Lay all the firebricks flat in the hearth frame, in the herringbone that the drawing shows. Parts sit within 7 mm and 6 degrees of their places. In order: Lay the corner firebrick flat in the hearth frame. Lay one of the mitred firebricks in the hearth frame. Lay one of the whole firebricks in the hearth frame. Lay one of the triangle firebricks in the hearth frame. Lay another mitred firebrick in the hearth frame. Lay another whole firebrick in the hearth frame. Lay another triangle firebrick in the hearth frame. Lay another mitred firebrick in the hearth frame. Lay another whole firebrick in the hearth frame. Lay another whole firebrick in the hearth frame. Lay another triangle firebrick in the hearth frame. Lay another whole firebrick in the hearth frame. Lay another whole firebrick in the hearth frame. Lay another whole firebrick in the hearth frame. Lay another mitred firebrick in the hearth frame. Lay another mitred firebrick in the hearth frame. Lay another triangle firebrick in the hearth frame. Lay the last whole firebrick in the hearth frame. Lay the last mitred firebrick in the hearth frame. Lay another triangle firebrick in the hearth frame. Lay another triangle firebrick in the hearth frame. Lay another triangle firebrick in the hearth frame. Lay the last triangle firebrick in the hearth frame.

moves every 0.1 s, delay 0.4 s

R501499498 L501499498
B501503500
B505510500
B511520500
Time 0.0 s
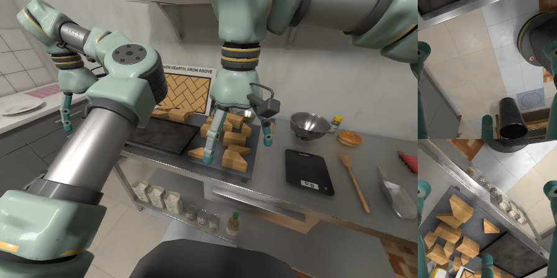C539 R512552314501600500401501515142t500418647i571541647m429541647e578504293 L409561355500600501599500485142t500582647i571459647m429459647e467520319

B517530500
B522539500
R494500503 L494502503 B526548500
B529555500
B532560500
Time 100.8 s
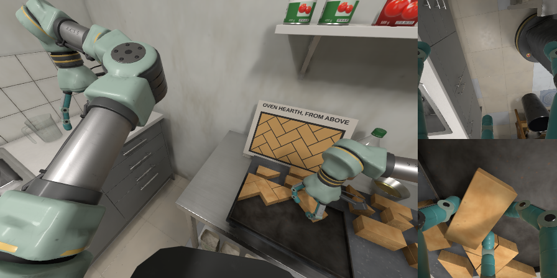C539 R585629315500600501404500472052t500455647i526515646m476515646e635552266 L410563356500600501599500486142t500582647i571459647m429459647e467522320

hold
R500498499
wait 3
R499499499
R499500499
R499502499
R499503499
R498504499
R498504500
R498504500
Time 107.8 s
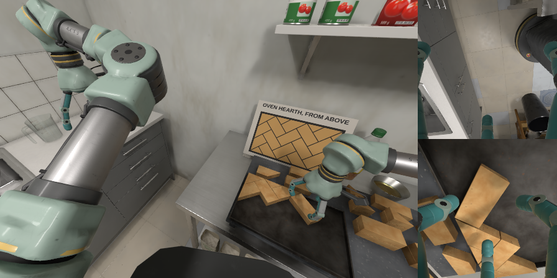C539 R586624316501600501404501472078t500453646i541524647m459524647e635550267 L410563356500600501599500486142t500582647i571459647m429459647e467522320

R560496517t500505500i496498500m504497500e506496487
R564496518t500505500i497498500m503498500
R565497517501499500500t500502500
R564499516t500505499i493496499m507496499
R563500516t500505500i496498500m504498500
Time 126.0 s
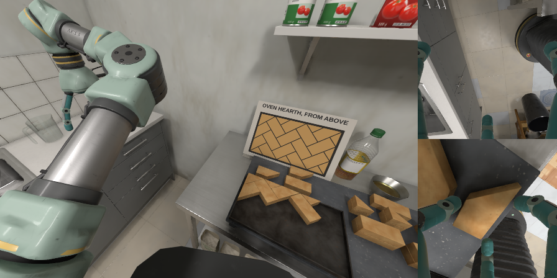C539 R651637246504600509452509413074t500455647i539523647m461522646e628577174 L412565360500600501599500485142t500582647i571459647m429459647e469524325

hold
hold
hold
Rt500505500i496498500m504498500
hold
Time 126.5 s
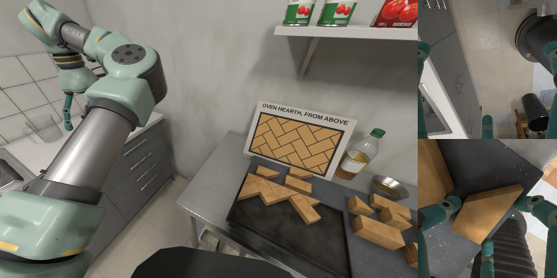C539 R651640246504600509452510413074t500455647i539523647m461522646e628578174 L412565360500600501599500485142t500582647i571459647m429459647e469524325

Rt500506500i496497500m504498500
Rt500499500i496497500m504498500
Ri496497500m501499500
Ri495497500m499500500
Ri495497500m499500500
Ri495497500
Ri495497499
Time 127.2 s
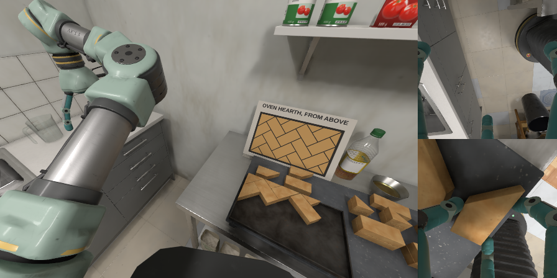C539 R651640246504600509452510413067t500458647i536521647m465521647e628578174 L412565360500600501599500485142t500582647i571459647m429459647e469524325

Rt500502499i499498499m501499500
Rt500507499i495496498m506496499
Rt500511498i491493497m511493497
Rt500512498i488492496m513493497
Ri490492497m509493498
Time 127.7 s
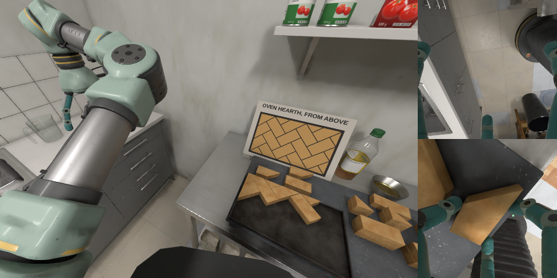C539 R651640246504600509452509413064t500456647i530519647m465520647e628578174 L412565360500600501599500485142t500582647i571459647m429459647e469524325

R499494499t500513497i492491497m506493498e501502502
R500490499i494490497m504492498
R499481500t500512497m503492498
R499473500
R498462500i496489498
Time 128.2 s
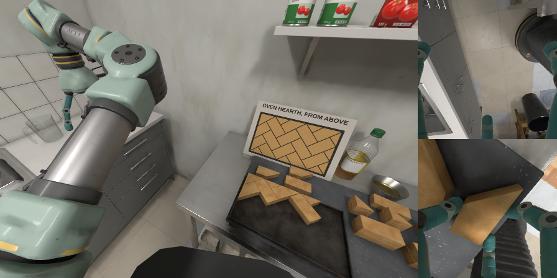C539 R651640246503600509452509413054t500458647i525518645m473519645e628578174 L412565360500600501599500485142t500582647i571459647m429459647e469524325

R497456502e507483505
R491458513500496499500i497489498m502492499e512485513
R483467527500491499500
R473481544500486500500
R466492556500482500500
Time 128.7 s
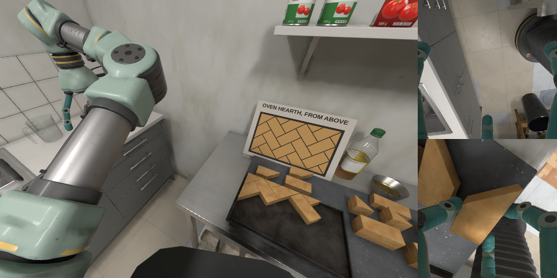C539 R651630246504600509452510413054t500457647i525517646m473518645e629575174 L412565360500600501599500485142t500582647i571459647m429459647e468524325

R461498562500481500500i497489498m501492499
R458499564500480500500
R456499563500479500500
R456498562500479500500i498490497m500491498
R457499562500479500500
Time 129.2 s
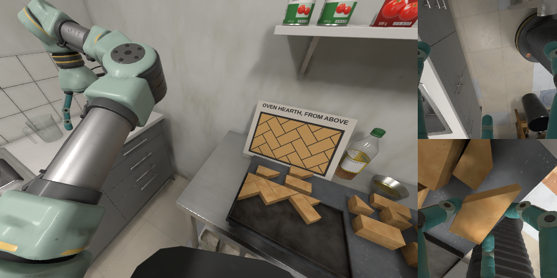C539 R644623259503600509465510407054t500457647i525516646m473517646e635571182 L412564361500600501599500485142t500582647i571459647m429459647e469524325

R459499563501480500500
R462501560501481500500i492494497m508496498e508472578
R464502556501482500500e503473574 Le501499500
R467503551500483501500
R470503547501484500500
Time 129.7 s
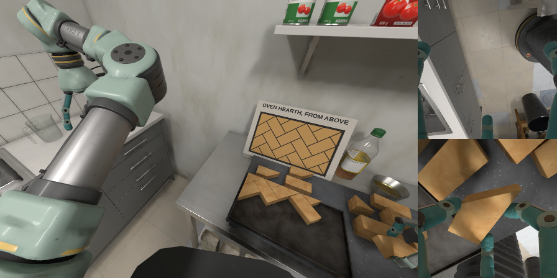C539 R624620279501600509491509401054t500456647i525516645m472516645e641560203 L406561355500600501599500486142t500582647i571459647m429459647e463520320

R473502542501486500500
R476502537501488500500i494491497m504494498
R479504531501490500500
R484506526501492500500
R489509517
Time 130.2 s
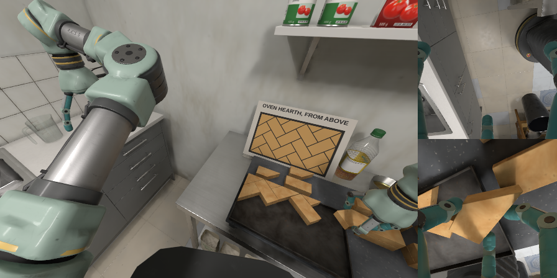C539 R612622299499600509514509401052t500458646i523518645m475517645e642551229 L406562355500600501599500486142t500582647i571459647m429459647e464520319

R493510509
R496509503i495490497m503493498
R498506500500499500500
R499503499
hold
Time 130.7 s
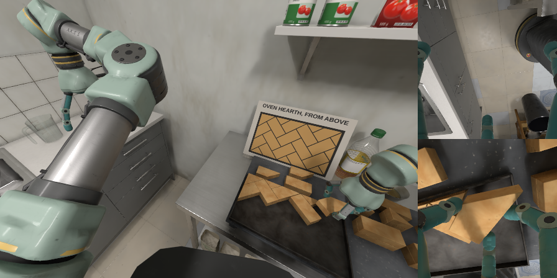C539 R605624310498600509525509404051t500458646i523518645m476517645e640548244 L406561355500600501599500486142t500582647i571459647m429459647e464520319

hold
hold
hold
R498499498
R498500498501499500500
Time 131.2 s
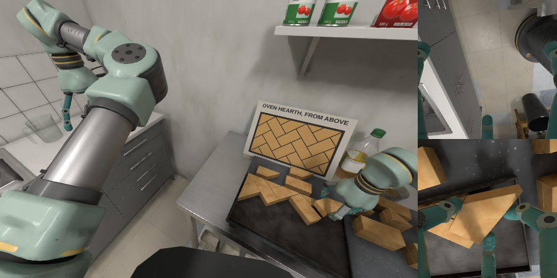C539 R605627310497600509526509404051t500457646i523517645m475517645e639549246 L406561355500600501599500486142t500582647i571459647m429459647e464520319

R498501497501498501500
R498502496
R498502496500498500500t500513498i495489497m502493498
R499503497
R499503498
R498503499
R497503500
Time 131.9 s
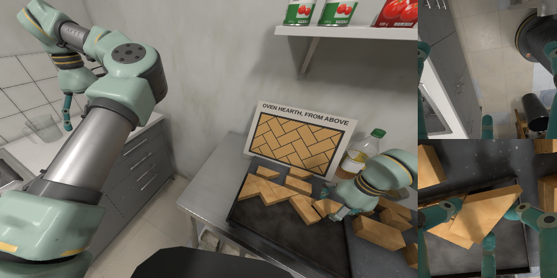C539 R605628310497600509527510404051t500457646i523517645m475517645e640550246 L406561354500600501599500486142t500582647i571459647m429459647e464520319

R496502500
R496502501
R497501501i496490497m501493499
R497501501
R498502500
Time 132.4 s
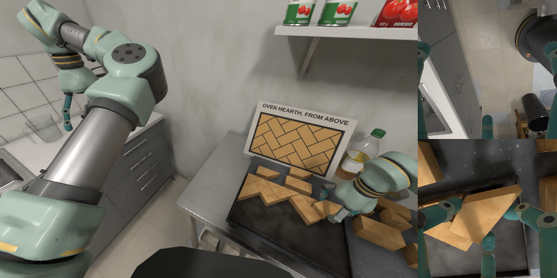C539 R605630310497600509529509405051t500457647i523517645m475517645e639550246 L406561355500600501599500486142t500582647i571459647m429459647e464520319

hold
hold
hold
hold
R498499499t500510498i496494498m501496499
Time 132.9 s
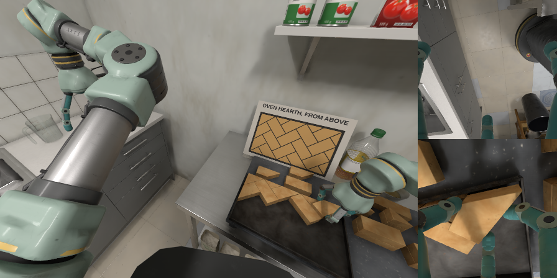C539 R604631310497600509529509405051t500457647i523517645m475516645e639551247 L406561355500600501599500486142t500582647i571459647m429459647e464520319

Rt500503500i499497500m500498500
Rt500499500i501500500m499500500
Rt500498500i502501500m498501500
Rt500497500i503501500m497502500
Rt500496500i504502500m496502500
Rt500493500i515507501m487506501
Rt500497500i515506501m487506501
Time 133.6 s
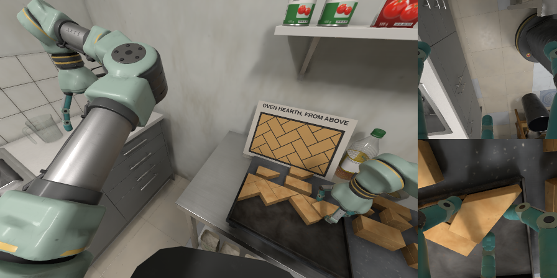C539 R604632310497600509529509405054t500455647i523518645m475517645e639551248 L406561355500600501599500486142t500582647i571459647m429459647e464520319

Rt500501500
Ri506501500
hold
Rm498500500
hold
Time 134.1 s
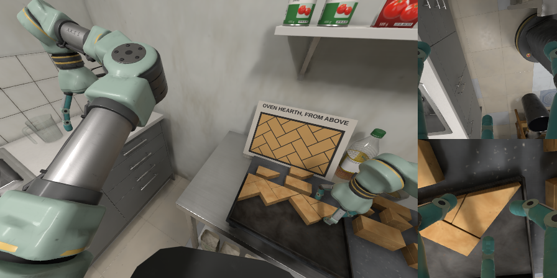C539 R604632310497600509529509405077t500449647i537523646m462523646e639551248 L407561355500600501599500486142t500582647i571459647m429459647e464520319

hold
R499496499
R499493500
R499487500
R499483499
R500481499500500501500
R500482500e500491499
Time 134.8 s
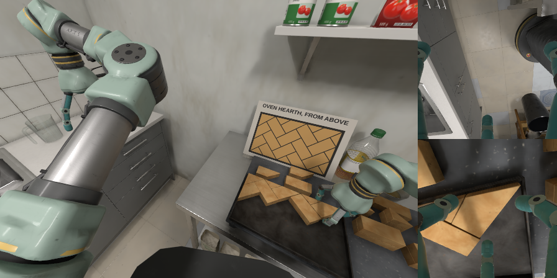C539 R604632310497600509529509405080t500452647i541524646m458524646e639551248 L407561355500600501599500486142t500582647i571459647m429459647e464520319

R500485500
R500489500
hold
hold
hold
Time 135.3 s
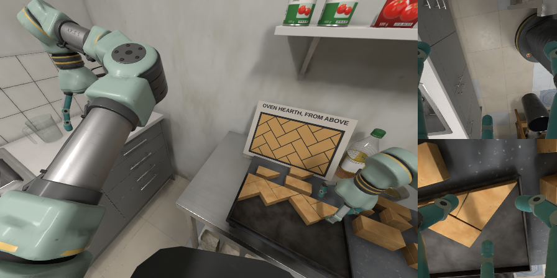C539 R604626311496600509528510405080t500452647i541524646m458524646e639549246 L407561354500600501599500486142t500582647i571459647m429459647e464520319

hold
R499493499
R500489499501501500500
R506485499501504500500
R515485499500508500500
R526489500500513500500
R535494501499517500500
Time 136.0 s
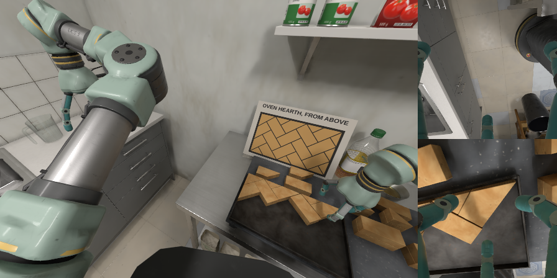C539 R604625311496600509528509405080t500452647i541524646m458524646e639548246 L407562355500600501599500486142t500582647i571459647m429459647e464520319

R543497501499521500500
R549499502499523500500i499499500m501500500
R554500501499525499500t500501499i500500501
R556500501499526499500
R556498501500526499500t500501500
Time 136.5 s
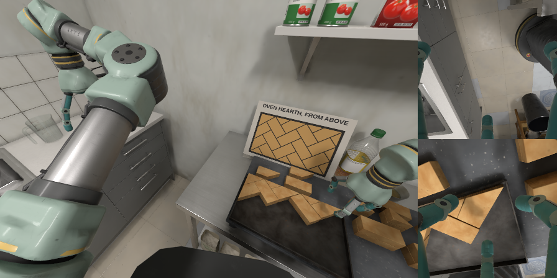C539 R612621311497600509516510402080t500452647i541524646m458524646e641548242 L407562355500600501599500486142t500582647i571459647m429459647e464520319

R556497502500526499500i499499499m501499500
R556496502500526499500t500501500i499500499
R555496502500525499500e498497509
R553496502499524499500
R549497502500523499500t500501500i499499500m501499500
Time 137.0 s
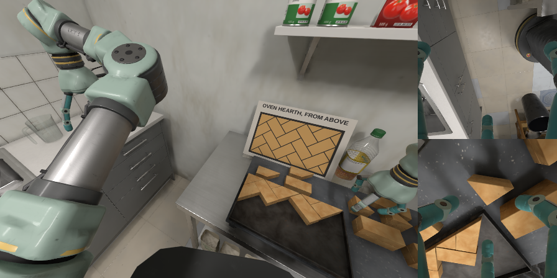C539 R630621313499600508487508401079t500453646i541524647m459524646e641549239 L406561355500600501599500486142t500582647i571459647m429459647e464520319

R544497502500521499500i500499500
R539499502500519499500
R533504501500516499500
R528510500500513500500
R518517500500509500500
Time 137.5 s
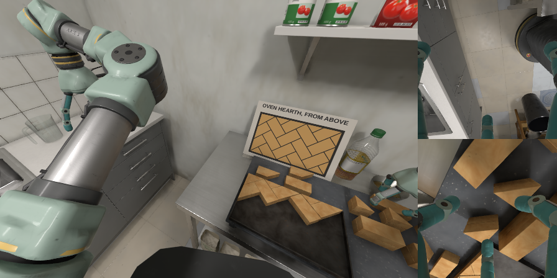C539 R652620314503600507454508411076t500454646i540523646m460523646e640549241 L406561355500600501599500486142t500582647i571459647m429459647e464520319

R511520500
R504520499
R502518498i500501500
R499513498
R499508499
